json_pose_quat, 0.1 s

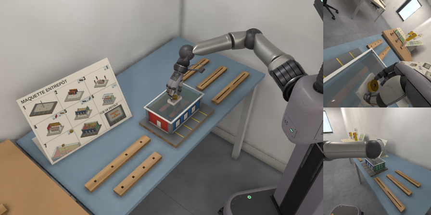R 449 -372 866, -2 -1 -100, 76 65 -2, 22, tips 13 16 104, 12 63 105, 6 37 62, -8 34 56. Base. Camera 697 658 1809, -13 -71 -69, -98 18 -1
{"arm": {"position": [0.449, -0.372, 0.866], "rotation": [0.007, -0.419, -0.908, 0.006], "gripper": 0.022, "thumb": [0.013, 0.016, 0.104], "index": [0.012, 0.063, 0.105], "middle": [0.006, 0.037, 0.062], "ring": [-0.008, 0.034, 0.056]}, "base": [0.000, 0.000, 0.000]}

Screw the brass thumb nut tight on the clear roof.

{"arm": {"position": [0.451, -0.372, 0.868], "rotation": [0.002, -0.122, -0.993, 0.003], "gripper": 0.021, "thumb": [0.013, 0.015, 0.104], "index": [0.012, 0.062, 0.105]}}
